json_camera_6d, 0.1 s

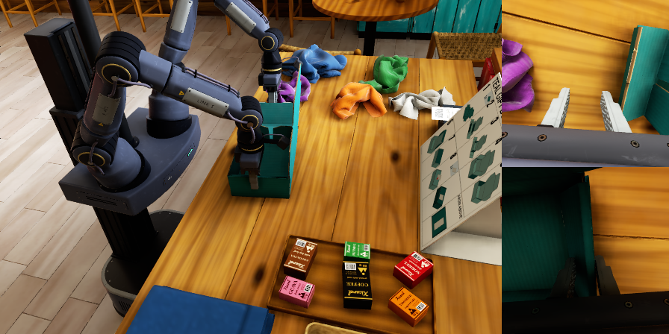R 13 39 1156, 9 75 65, -16 66 -73, 25. L 77 -211 1441, 6 87 49, -18 49 -85, 40. Base. Camera 808, -9 -77 -63
{"right": {"position": [0.013, 0.039, 1.156], "rotation": [0.983, 0.040, -0.181, -0.162, 0.659, -0.735], "gripper": 0.025}, "left": {"position": [0.077, -0.211, 1.441], "rotation": [0.982, 0.042, -0.186, -0.182, 0.491, -0.852], "gripper": 0.040}, "base": [0.000, 0.000, 0.000]}

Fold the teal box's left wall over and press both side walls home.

{"right": {"position": [0.013, 0.040, 1.156], "rotation": [0.982, 0.040, -0.183, -0.163, 0.659, -0.734], "gripper": 0.024}, "left": {"position": [0.071, -0.187, 1.419], "rotation": [0.981, 0.039, -0.188, -0.188, 0.388, -0.902], "gripper": 0.040}, "base": [0.000, 0.000, 0.000]}
